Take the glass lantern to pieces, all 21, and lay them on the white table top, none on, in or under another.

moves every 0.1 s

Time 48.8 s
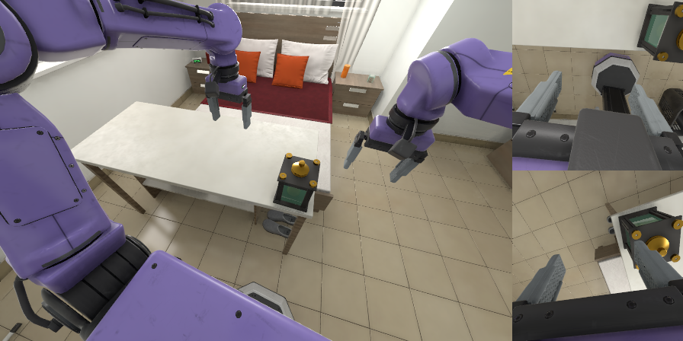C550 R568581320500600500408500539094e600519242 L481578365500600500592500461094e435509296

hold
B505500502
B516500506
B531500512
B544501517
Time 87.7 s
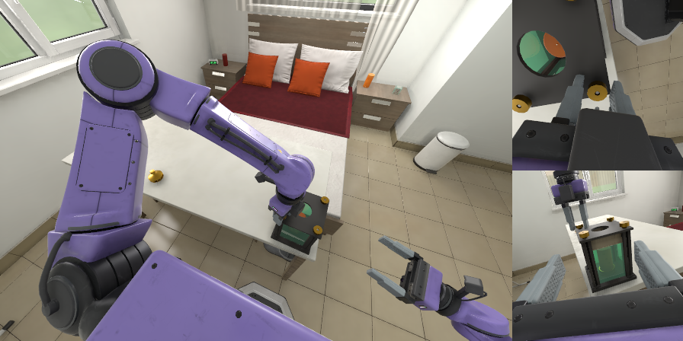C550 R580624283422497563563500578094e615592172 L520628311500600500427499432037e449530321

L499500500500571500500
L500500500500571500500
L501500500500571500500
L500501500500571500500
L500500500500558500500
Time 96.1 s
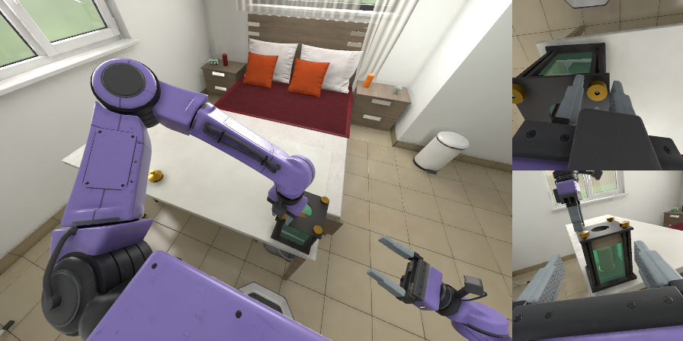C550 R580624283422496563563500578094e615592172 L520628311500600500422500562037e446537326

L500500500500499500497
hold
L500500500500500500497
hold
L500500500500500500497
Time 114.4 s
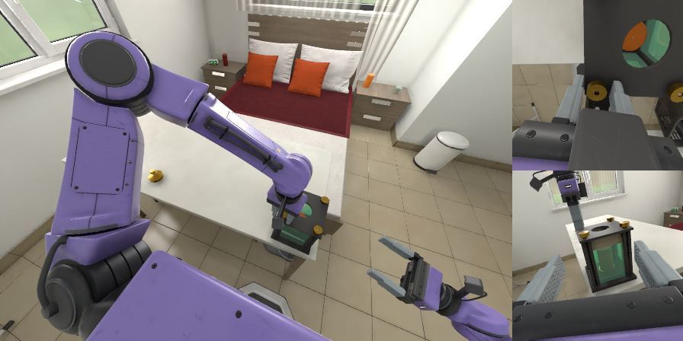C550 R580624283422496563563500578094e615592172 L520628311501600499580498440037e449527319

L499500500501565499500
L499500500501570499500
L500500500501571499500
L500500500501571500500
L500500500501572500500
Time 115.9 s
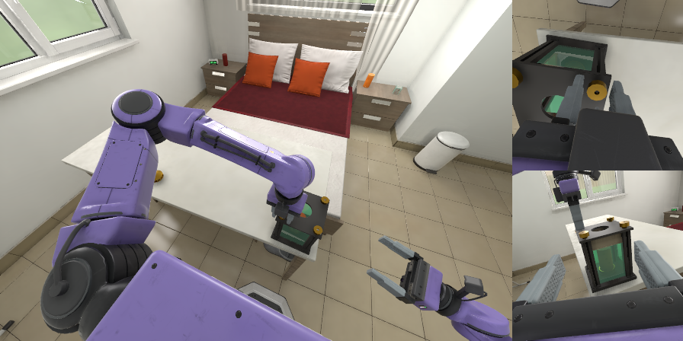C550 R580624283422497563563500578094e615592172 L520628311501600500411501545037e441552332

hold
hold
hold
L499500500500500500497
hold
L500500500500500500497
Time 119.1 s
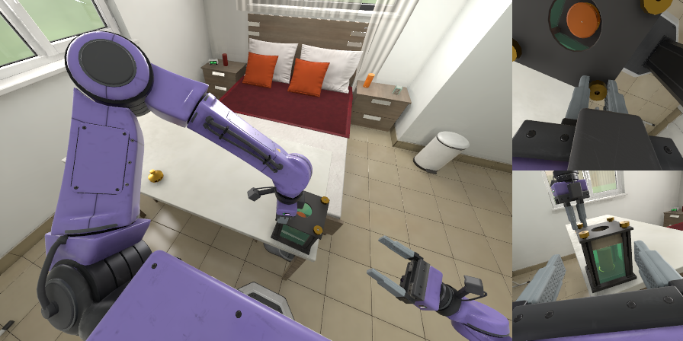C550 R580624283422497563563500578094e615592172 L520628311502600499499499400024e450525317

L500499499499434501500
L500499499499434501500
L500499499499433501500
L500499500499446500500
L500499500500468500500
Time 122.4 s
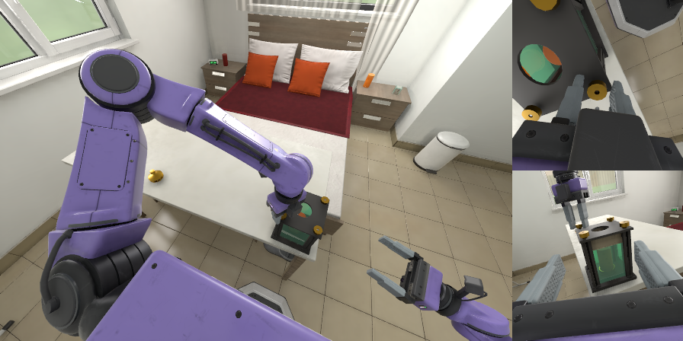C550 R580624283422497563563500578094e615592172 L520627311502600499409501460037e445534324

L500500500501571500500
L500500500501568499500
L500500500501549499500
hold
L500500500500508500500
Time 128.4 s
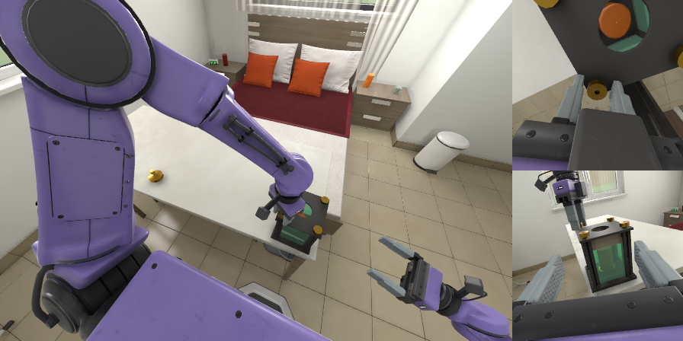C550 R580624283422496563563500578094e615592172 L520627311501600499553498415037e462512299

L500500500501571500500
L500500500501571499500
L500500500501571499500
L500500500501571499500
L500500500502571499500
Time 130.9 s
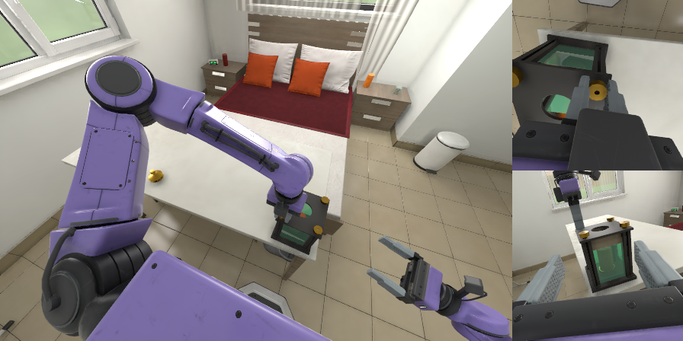C550 R580624283422497563563500578094e615592172 L520628311502600499410502544024e445536325

L500500499500500500497
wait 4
L500500500
hold
hold
L500500500500491500500
L500500500499470500500
L500500499499450501500
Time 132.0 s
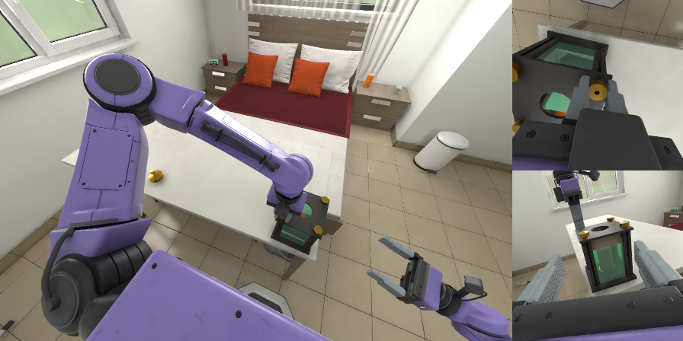C550 R580624283422497563563500578094e615592172 L520628311502600500408502538023e446534324

L500500499499438501500
L500499499499434501500
L500499499499433501500
L500499499499433501500
L500499499499433501500
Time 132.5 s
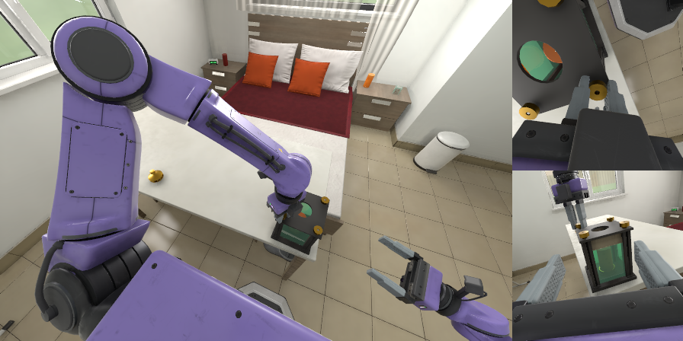C550 R580624283422497563563500578094e615592172 L520628311501600499422501437023e453521313

L500499499499433501500
L500499499499433501500
L500499499499433501500
L500499499499434501500
L500499499499434501500
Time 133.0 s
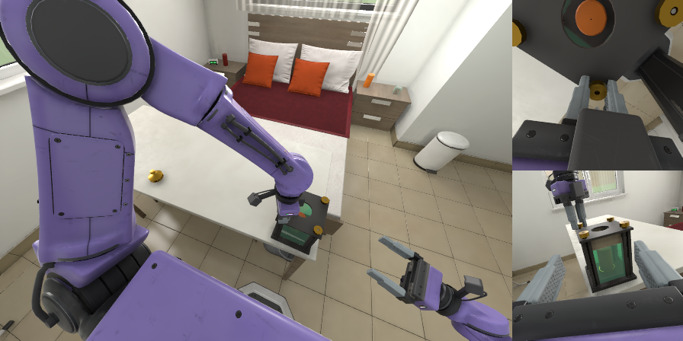C550 R580624283422497563563500578094e615592172 L520628311501600499516499401023e463512299

L500499499499434501500
L500499499499433501500
L500499499499442501500
L500499499499464500500
L500499500500485500500
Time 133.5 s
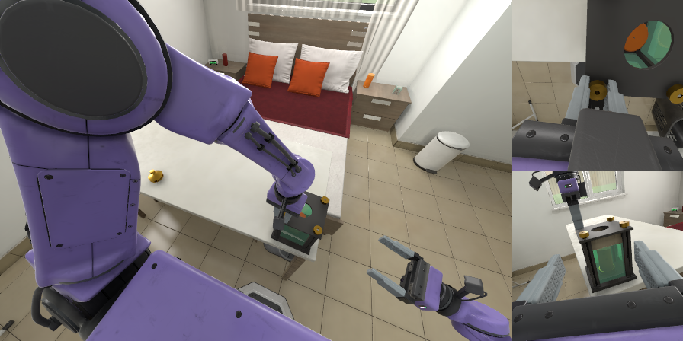C550 R580624283422497563563500578094e615592172 L520628311501600499586498450023e471509286

hold
hold
L500499500500500500500
L499498500
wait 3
L500497500
hold
L499500500
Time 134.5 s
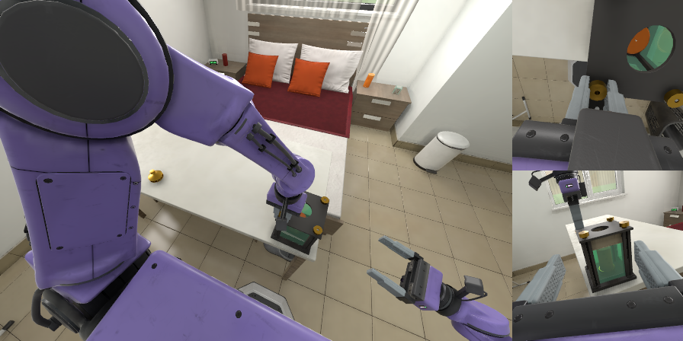C550 R580624283422497563563500578094e615592172 L520627311501600499590498456023e471508285

hold
hold
hold
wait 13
L499500500500500500514
hold
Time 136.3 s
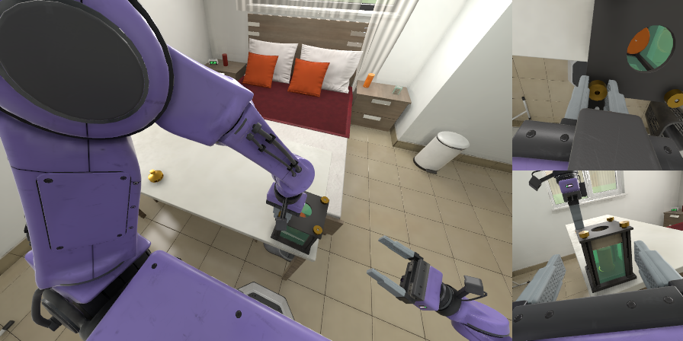C550 R580624283422496563563500578094e615592172 L520628311501600499590498456037e471508286

hold
hold
hold
L501500500500506500500
L501500500500527500500
L500500500501550499500
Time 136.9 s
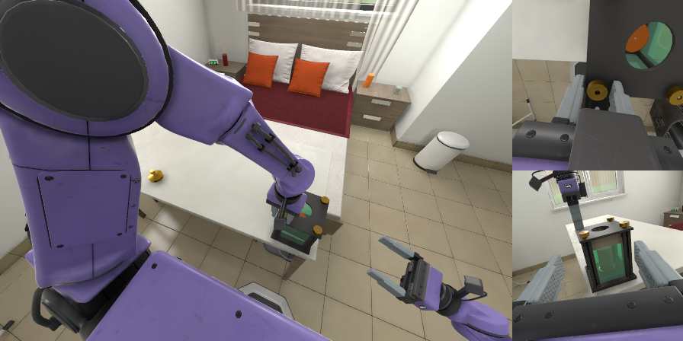C550 R580624283422496563563500578094e615592172 L520628311501600499588498452037e470509287

L500499500501566499500
L500500500501571499500
L500500500501571500500
L500500501501571500500
L501499501501571499500
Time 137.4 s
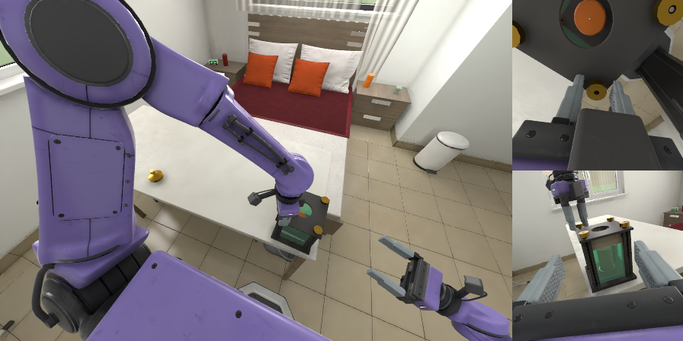C550 R580624283422497563563500578094e615592172 L520627311501600499493499400037e461513301

L501500500501571499500
L500500500501571499500
L499500500501571499500
L499500500501571499500
L500500500501571499500
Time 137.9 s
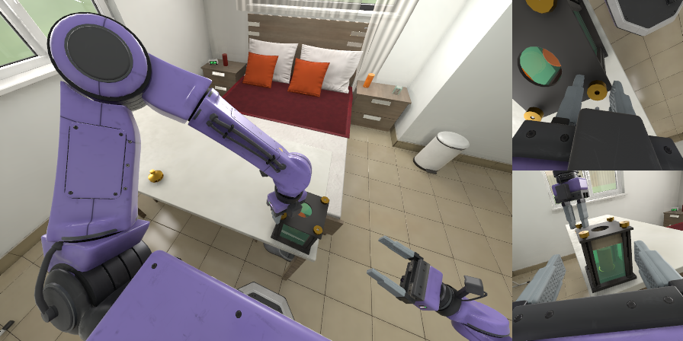C550 R580624283422497563563500578094e615592172 L520627311501600499407501463037e452523315

L500500500502571499500
L500500501502565499500
L500500500501544499500
hold
hold
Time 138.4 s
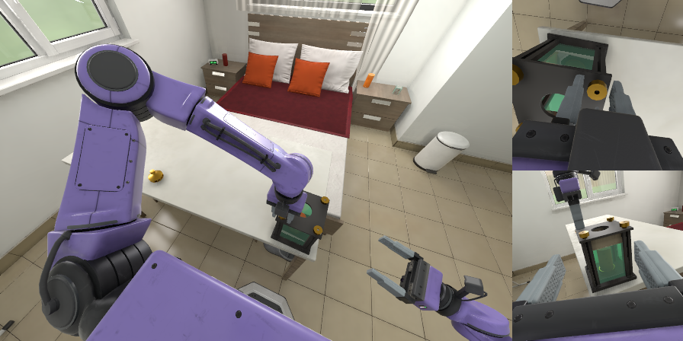C550 R580624283422497563563500578094e615592172 L520627311502600499410502544037e447531322

hold
hold
L500500500500500500497
hold
L500500500500500500497
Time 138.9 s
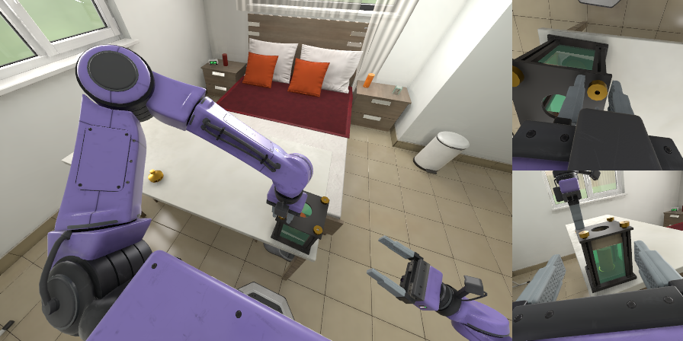C550 R580624283422497563563500578094e615592172 L520627311502600499410502544032e447532322

hold
L500499500500500500497
hold
L500500500500500500497
hold
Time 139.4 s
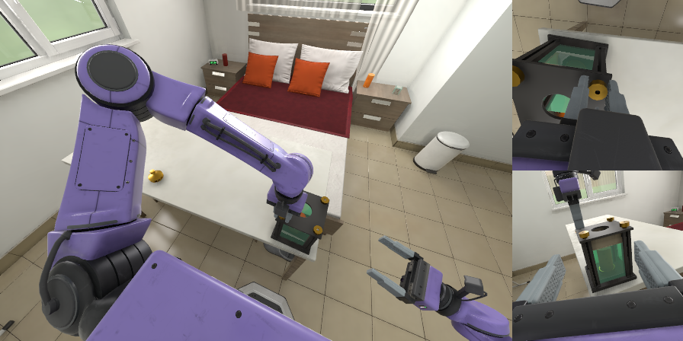C550 R580624283422497563563500578094e615592172 L520627311502600499410502544026e447531322

L499500500500500500497
hold
L500500500500500500497
hold
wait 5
L500500499500495500500
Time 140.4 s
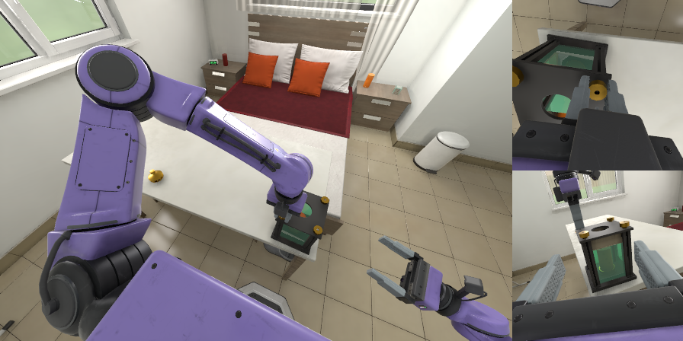C550 R580624283422497563563500578094e615592172 L520627311502600499410502544023e447531322

L500500499499474500500
L500500499499453501500
L500500499499439501500
L500500499499434501500
L500500499499433501500
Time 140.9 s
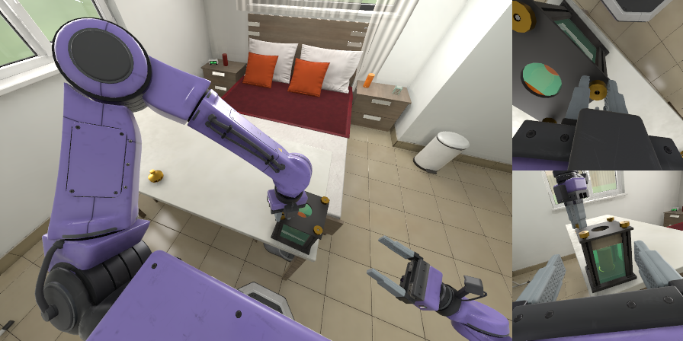C550 R580624283422497563563500578094e615592172 L520627311501600499402501478023e452523315

L500499499499433501500
L500499499499433501500
L500499499499433501500
L500499499499433501500
L500499499499434501500
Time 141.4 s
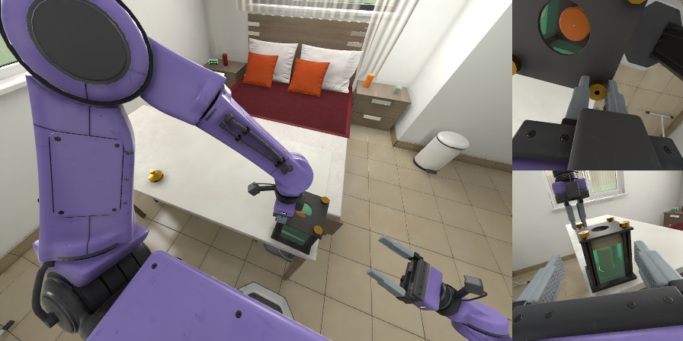C550 R580624283422497563563500578094e615592172 L520627311502600499471499404023e461513301

L500499499499434501500
L500499499499434501500
L500499500499433501500
L500500500499433501500
L500500500499439501500
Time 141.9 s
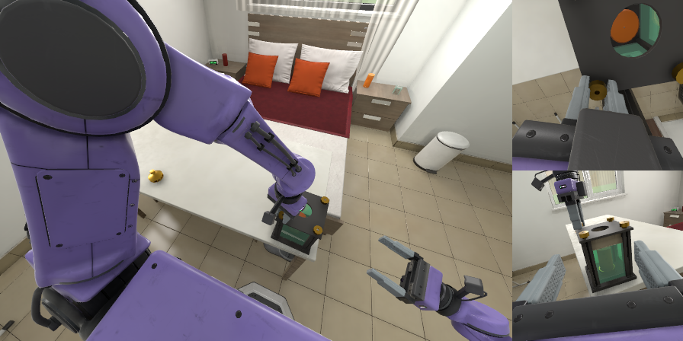C550 R580624283422497563563500578094e615592172 L520627311501600499576498435023e471509286

L500500500500460500500
L500500500500481500500
hold
hold
hold
L500499500500500500500
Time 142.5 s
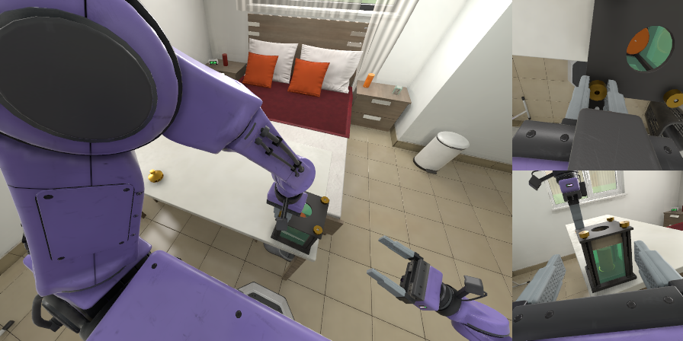C550 R580624283422497563563500578094e615592172 L520627311501600499590498456023e474508282

Le497500503
hold
L500499500
hold
hold
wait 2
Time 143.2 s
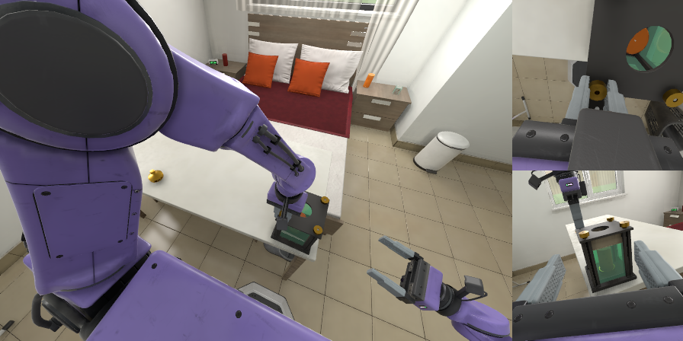C550 R580624283422497563563500578094e615592172 L520627311501600499590499456023e473508282

L500499500
Le497499504
hold
L499499500
Le495500504
L500498500
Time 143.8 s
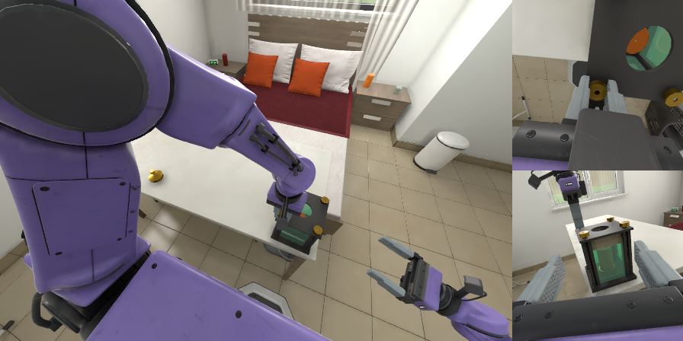C550 R580624283422496563563500578094e615592172 L520627311501600499590498456023e472508284

hold
L500499500
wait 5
L500499500500500500495
L500498500
L500496500
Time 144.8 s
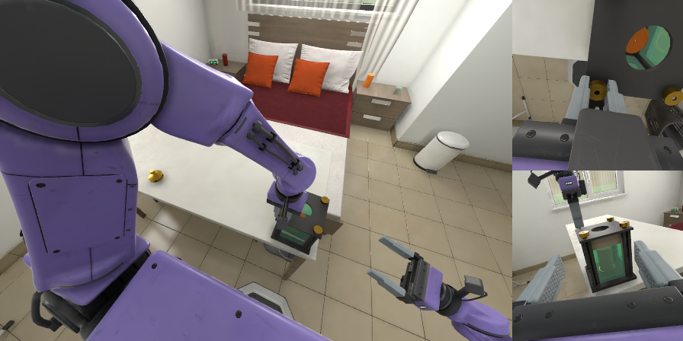C550 R580624283422496563563500578094e615592172 L520626311501600499590499456023e471508284

L499494500
L499493501
L499493500
L500494500
L500495500
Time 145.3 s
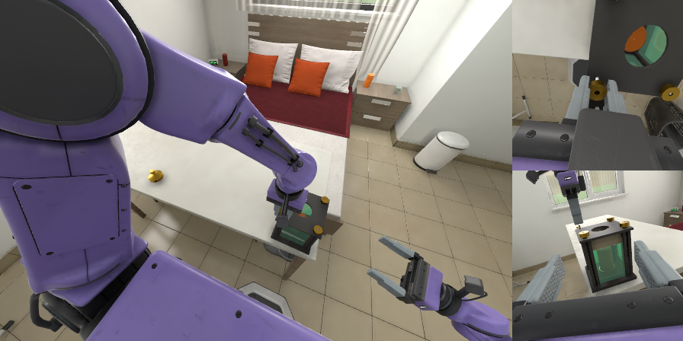C550 R580624283422496563563500578094e615592172 L520623311501600499590498456023e469507283

hold
L500498500
hold
hold
hold
L499494500
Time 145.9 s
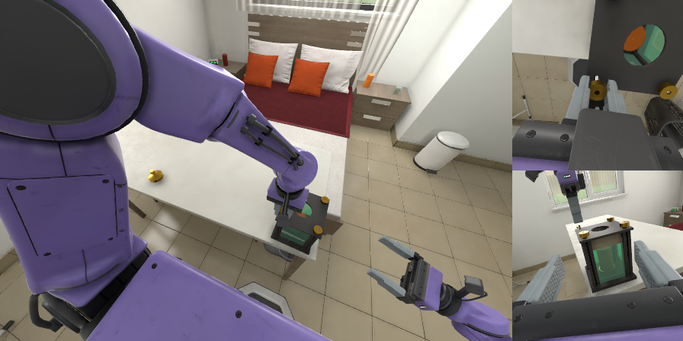C550 R580624283422497563563500578094e615592172 L520622311501600499590498456023e469507283

L495489503
L483488512500499500500
L469492522500497501500
L457497532500496501500
L452500537500496501500
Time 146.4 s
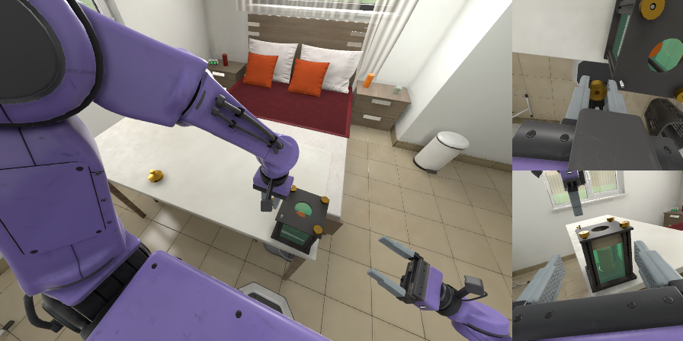C550 R580624283422496563563500578094e615592172 L509619320501600499591499460023e461505284

L452503537501496501500
L454506535501497501500
L455511534501497501500
L455516534
L455521535
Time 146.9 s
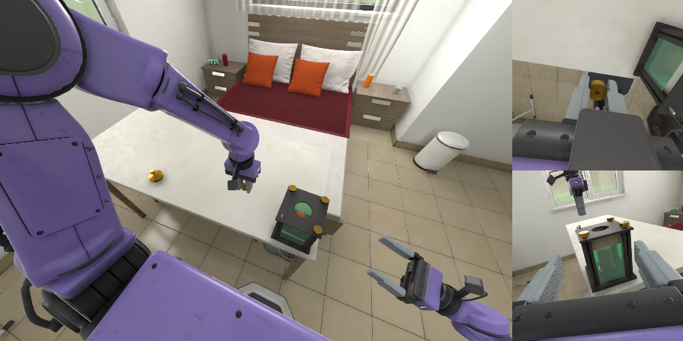C550 R580624283422496563563500578094e615592172 L488623335501600499593499463023e451506291

L455524534e483513528
L455525534e482515529
L455525534e481517528
L456525536e481519528
L456525537
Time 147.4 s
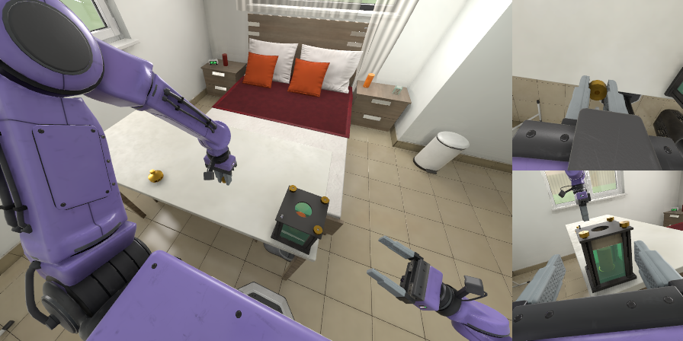C550 R580624283422497563563500578094e615592172 L468634351501600499593499463023e442513304

L455525537
L455526536
L455526535
L456527535
L459532533
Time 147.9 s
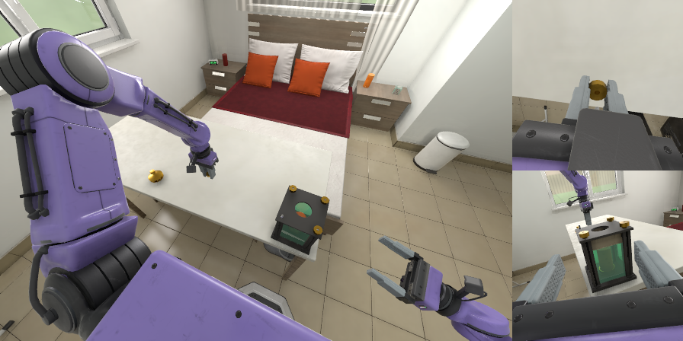C550 R580624283422497563563500578094e615592172 L448646366501600499593499463023e432525315

L465539528
L476546519
L488549510
L497541504
L500529500
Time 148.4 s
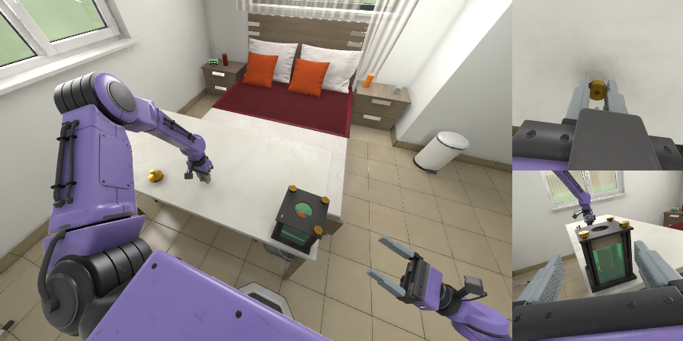C550 R580624283423497563563500578094e615592172 L440666372500600499593500464023e429541325

L501515500
L501506499
hold
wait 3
L500500501
hold
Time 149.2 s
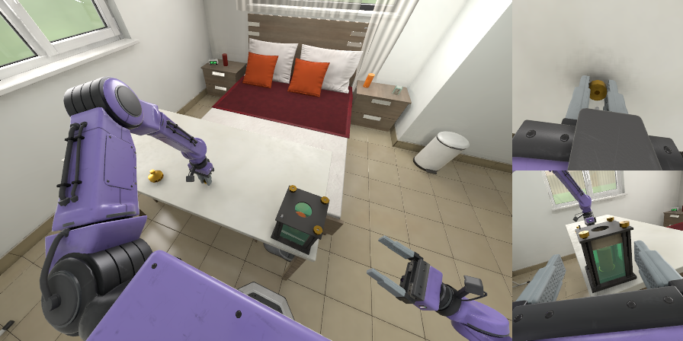C550 R580624283422497563563500578094e615592172 L440668372500600500593500463023e430543327

L500502501
L499502500
L499503500
L498503501
hold
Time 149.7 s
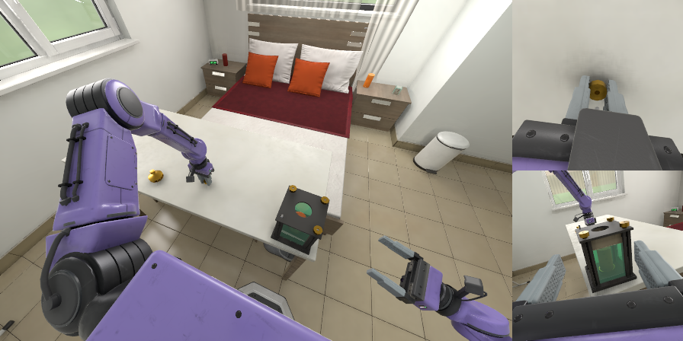C550 R580624283422497563563500578094e615592172 L440669373500600500593500463023e430544327

L499502501
L499502500
L499503500
L499503500
L499502500
